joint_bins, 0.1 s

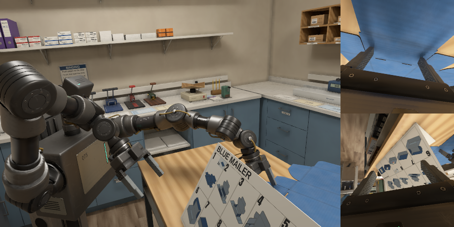R joints 155 17 -107 141 -73 10 -139, 432 -172 196, 65 -14 -75, 21 98 0, 110. L joints 105 -1 -130 36 -44 34 115, 799 96 24, 40 -25 -88, 53 85 0, 110. Torso joints 605. Base. Camera 677 -742 594, -26 92 -29, 96 25 -8

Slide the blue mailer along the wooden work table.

128 128 128 128 128 128 128 255 127 128 128 128 128 128 128 255 128 128 128 128
